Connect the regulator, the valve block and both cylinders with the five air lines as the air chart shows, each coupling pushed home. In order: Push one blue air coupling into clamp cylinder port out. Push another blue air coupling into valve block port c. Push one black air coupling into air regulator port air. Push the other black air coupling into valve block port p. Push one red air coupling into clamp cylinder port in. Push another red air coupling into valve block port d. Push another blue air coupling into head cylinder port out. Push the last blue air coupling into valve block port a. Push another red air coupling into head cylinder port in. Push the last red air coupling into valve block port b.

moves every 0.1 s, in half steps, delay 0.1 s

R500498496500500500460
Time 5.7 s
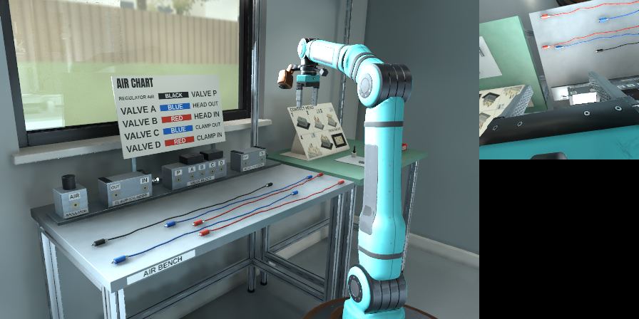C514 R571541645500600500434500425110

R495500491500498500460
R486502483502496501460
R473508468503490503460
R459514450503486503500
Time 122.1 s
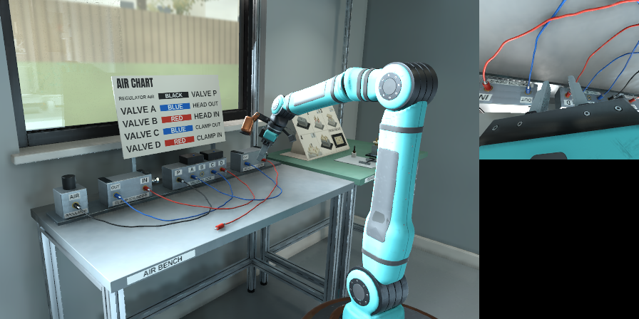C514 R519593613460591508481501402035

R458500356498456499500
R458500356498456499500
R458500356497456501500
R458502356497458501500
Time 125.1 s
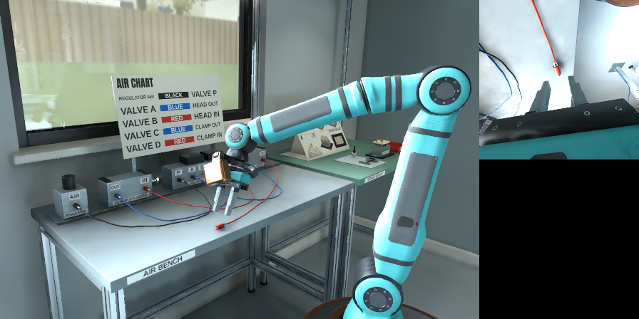C514 R488609508475591468578500438018

R495548498
R498540499
R500532500502502501500
R503520499
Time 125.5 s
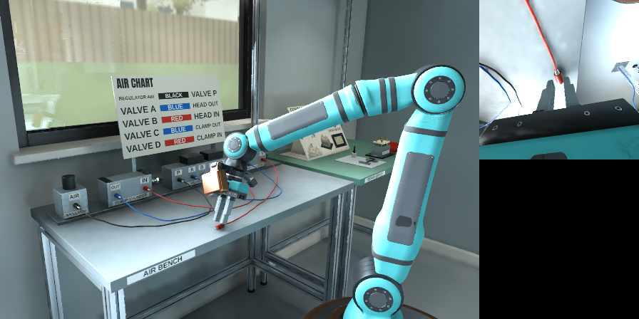C514 R487616508475591468577499437018

R503512499
hold
hold
hold
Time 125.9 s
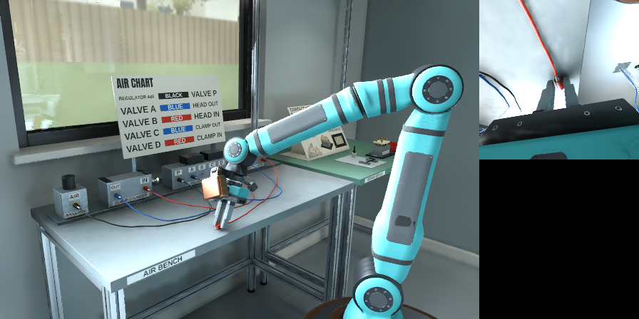C514 R487618508474592469577500436018

R502498501499500502481
hold
hold
R501498498500500500500
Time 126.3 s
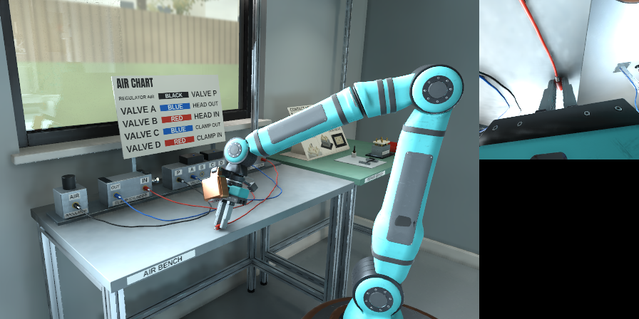C514 R487618508474591469577500436013

hold
hold
hold
R502484501
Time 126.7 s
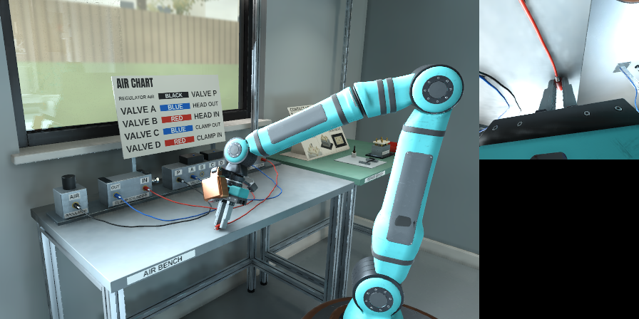C514 R487618508474591469577500436013

R501468503500502500500
R499446511500506500500
R499430522500514500500
R496420542500528500500
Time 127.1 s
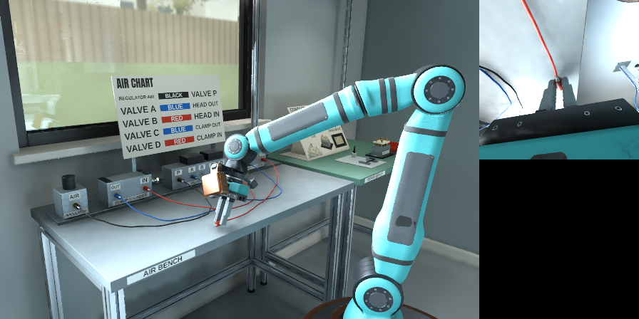C514 R487613509474591469576500435013

R492418560500538500500
R488432578500546500500
R486446588500550500500
R485462596502552501500
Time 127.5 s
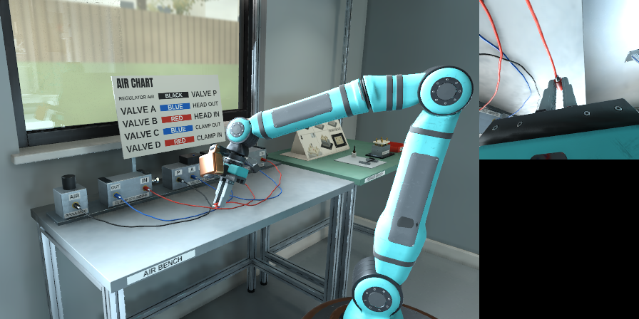C514 R485600520467591476558499418013

R485470601502552501500
R486480603502552501500
R482484606502554501500
R484490607502554501500
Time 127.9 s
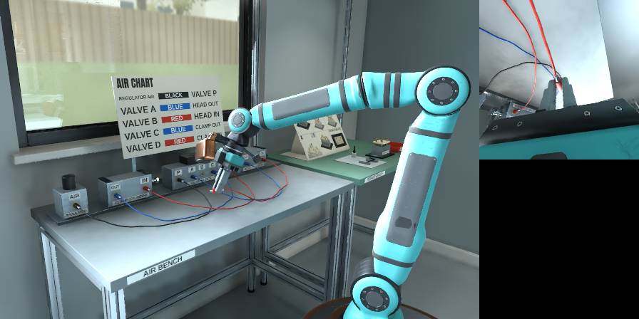C514 R482596537462591486532499405013

R483494609502554501500
R483494609502552501500
R482496611502552501500
R482500611503552499500
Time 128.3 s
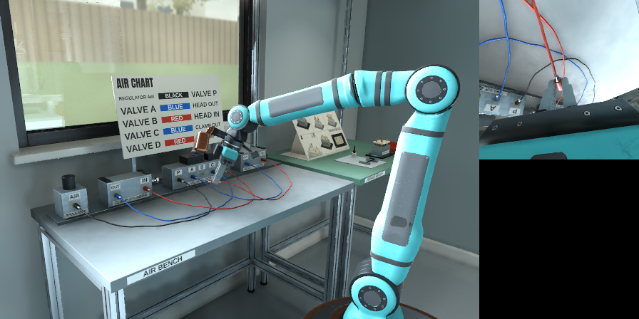C514 R479595554459591498503499400013

R482500611503552499500
R483502609503552499500
R483504609502552501500
R483506609502554501500
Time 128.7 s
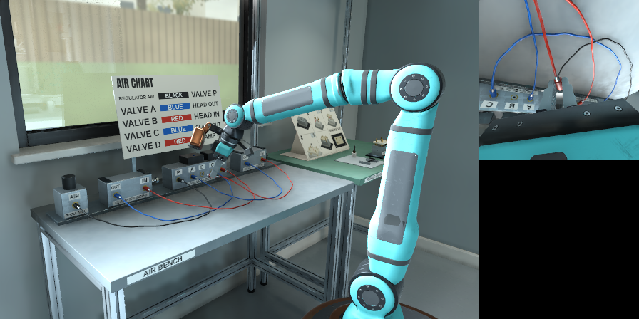C514 R476596572461592510474499403013

R484510607502554501500
R484516603502552501500
R485524594503550499500
R487532582503544499500
